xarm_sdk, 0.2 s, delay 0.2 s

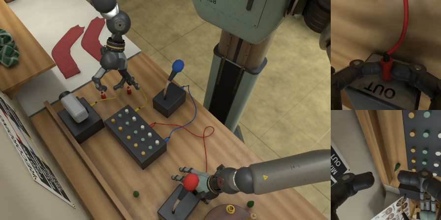R 439 -235 272, 53 15 -83, -83 28 -48, 27, tips 0 -23 129, 23 100 131, 0 21 131, -23 103 129. L 478 172 38, 16 -40 -90, 12 91 -38, 7, tips 0 14 128, 23 -78 145, 0 -10 130, -23 -77 145. Base. Camera 737 265 1004, -41 -34 -85, -63 78 -1
right.set_servo_cartesian([439.2, -235.2, 272.2, -150.0, 16.0, -99.5])
right.set_gripper_position(179)
right.move_thumb(0.0, -22.9, 128.8)
right.move_index(23.0, 100.2, 131.4)
right.move_middle(0.0, 21.3, 130.6)
right.move_ring(-23.0, 102.5, 129.2)
left.set_servo_cartesian([478.4, 171.8, 37.9, -156.9, 11.2, 177.0])
left.set_gripper_position(45)
left.move_thumb(0.0, 13.9, 128.3)
left.move_index(23.0, -77.6, 144.9)
left.move_middle(0.0, -10.4, 129.8)
left.move_ring(-23.0, -77.3, 145.1)
base.move(0.0, 0.0, 0.0)

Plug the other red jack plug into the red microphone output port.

right.set_servo_cartesian([439.3, -235.8, 272.0, -150.0, 16.0, -99.5])
right.set_gripper_position(180)
right.move_thumb(0.0, -23.2, 128.8)
right.move_index(23.0, 102.7, 129.0)
right.move_middle(0.0, 21.4, 130.6)
right.move_ring(-23.0, 103.1, 128.6)
left.set_servo_cartesian([489.2, 173.7, 38.7, -156.8, 9.6, 176.5])
left.set_gripper_position(0)
left.move_thumb(0.0, -3.7, 116.0)
left.move_index(23.0, -78.3, 144.8)
left.move_middle(0.0, 15.8, 110.5)
left.move_ring(-23.0, -77.7, 145.0)
base.move(0.0, -0.1, 0.0)
